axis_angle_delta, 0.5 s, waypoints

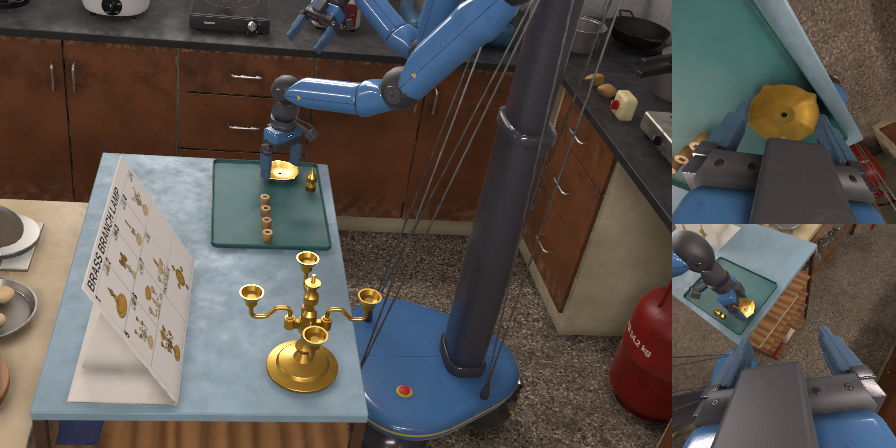R 417 -363 264, 55 50 -67, 67 -74 0, 94. L 479 -75 26, 0 0 -100, -75 -66 0, 94. Base. Camera 640 1757 1126, -15 -81 -56, -99 10 12

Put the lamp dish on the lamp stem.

right position: 0.0 0.0 0.0
left position: 0.0 0.0 -0.5; rotation: -0.54 -0.84 -0.02 0.1; gripper: 8.6
base: 0.0 0.0 0.0
